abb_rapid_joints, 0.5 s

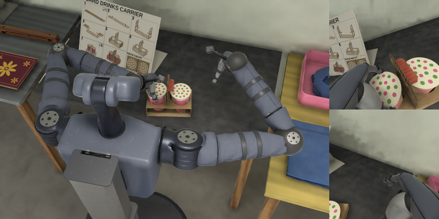R joints 73 74 -54 121 75 -73 62, 507 -279 1025, 6 34 -94, 99 -17 0, 96, tips 15 -12 123, 24 106 124, 6 106 126, -10 40 66, -21 39 59. L joints 92 22 -97 125 48 -86 122, 444 -30 909, 3 -28 -96, -99 -15 1, 75, tips 15 -4 125, 24 -94 126, 6 -93 125, -11 -43 56, -22 -42 51. Torso joints 619. Base. Camera -484 -321 2104, 57 16 -81, 21 -98 -4
T_ROB_R: MoveAbsJ [72.8,74.4,-53.7,121.0,75.3,-73.4,62.2], vmax, fine, tool0;
T_ROB_R: g_MoveTo 96.0;
T_ROB_R: Set_thumb [14.6,-12.5,122.8];
T_ROB_R: Set_index [24.2,105.6,124.4];
T_ROB_R: Set_middle [6.1,106.0,125.7];
T_ROB_R: Set_ring [-9.9,39.8,65.9];
T_ROB_R: Set_little [-21.2,38.8,59.5];
T_ROB_L: MoveAbsJ [91.9,21.7,-97.2,125.2,48.1,-85.9,121.6], vmax, fine, tool0;
T_ROB_L: g_MoveTo 74.8;
T_ROB_L: Set_thumb [14.8,-4.0,124.6];
T_ROB_L: Set_index [23.6,-94.5,126.0];
T_ROB_L: Set_middle [5.6,-93.1,125.4];
T_ROB_L: Set_ring [-10.6,-42.6,55.7];
T_ROB_L: Set_little [-22.2,-41.9,50.7];
Set_torso [619.2];
Set_base [0.0,0.0,0.0];

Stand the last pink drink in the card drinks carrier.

T_ROB_R: MoveAbsJ [72.7,74.4,-53.7,121.1,75.3,-73.2,62.3], vmax, fine, tool0;
T_ROB_R: Set_thumb [14.7,-12.6,123.3];
T_ROB_R: Set_index [24.2,105.6,124.5];
T_ROB_R: Set_middle [6.0,106.1,125.7];
T_ROB_R: Set_ring [-10.0,39.9,66.1];
T_ROB_R: Set_little [-21.0,39.4,58.8];
T_ROB_L: MoveAbsJ [91.3,21.1,-97.8,124.8,47.3,-86.0,121.6], vmax, fine, tool0;
T_ROB_L: g_MoveTo 60.3;
T_ROB_L: Set_thumb [15.4,-15.4,124.6];
T_ROB_L: Set_index [23.1,-90.4,126.5];
T_ROB_L: Set_middle [6.1,-87.1,125.3];
T_ROB_L: Set_ring [-10.3,-42.4,55.7];
T_ROB_L: Set_little [-21.4,-41.1,50.5];
